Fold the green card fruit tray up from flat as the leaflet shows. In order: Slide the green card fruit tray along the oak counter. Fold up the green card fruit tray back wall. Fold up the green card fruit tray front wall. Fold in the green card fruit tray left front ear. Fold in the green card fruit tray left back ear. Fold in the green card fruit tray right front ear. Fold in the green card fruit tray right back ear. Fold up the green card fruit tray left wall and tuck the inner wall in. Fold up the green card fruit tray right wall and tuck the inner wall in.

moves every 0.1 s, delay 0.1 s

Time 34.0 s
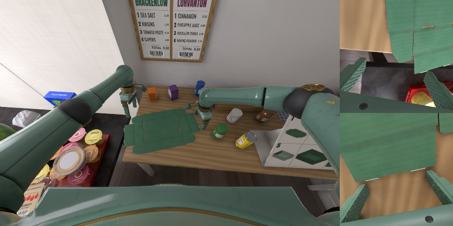C554 R547648341503600502479499598100e595557301 L446636351496594466493466406100e428571302 E500554

hold
hold
hold
L500499498
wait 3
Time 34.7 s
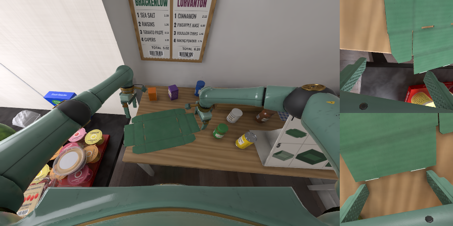C554 R547648341503600502479499598100e595557301 L446636351496594467492466406100e427572301 E500554

R496501498
R492501497
R489501494500502500500
R489501491500504500500
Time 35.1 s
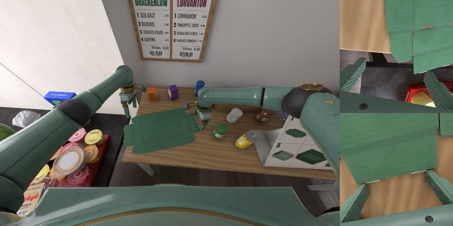C554 R545648340504600502480499598100e594557302 L446636351496594467493466406100e427572301 E500554

R489502490500504501500
R490502490500504501500e496498502
R489502489500505501500
R489502489500505500500
